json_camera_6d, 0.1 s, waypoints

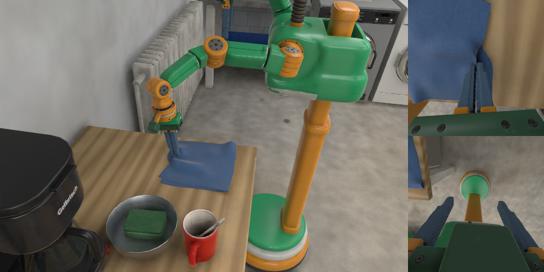R 79 -363 1084, -1 80 60, 20 -59 78, 80. L -91 52 997, 15 81 57, -97 1 24, 2. Camera 1516, 1 -80 -60
{"right": {"position": [0.079, -0.363, 1.084], "rotation": [-0.980, -0.124, 0.153, 0.197, -0.591, 0.783], "gripper": 0.080}, "left": {"position": [-0.091, 0.052, 0.997], "rotation": [-0.190, 0.585, -0.788, -0.971, 0.008, 0.240], "gripper": 0.002}}

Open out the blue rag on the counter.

{"right": {"position": [0.079, -0.363, 1.083], "rotation": [-0.980, -0.125, 0.153, 0.197, -0.591, 0.782], "gripper": 0.080}, "left": {"position": [-0.112, 0.032, 0.987], "rotation": [-0.191, 0.592, -0.783, -0.963, -0.267, 0.033], "gripper": 0.000}}
